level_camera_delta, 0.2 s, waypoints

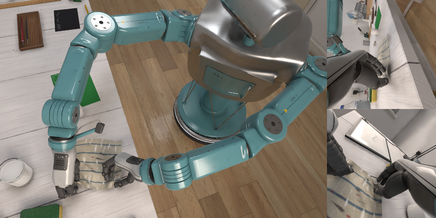R -206 664 140, 0 100 -8, -8 -8 -99, 15, tips 15 32 124, 21 62 125, 4 62 125. L -95 665 150, -49 80 -36, 72 13 -68, 16, tips 13 -33 124, 21 -65 125, 4 -64 125. Camera 1430, 6 86 51, 100 -7 0

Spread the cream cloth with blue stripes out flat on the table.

R500503500500500500501t500499500i500500500m500500500 L499504501500500499495t502496499i500504499m500502499
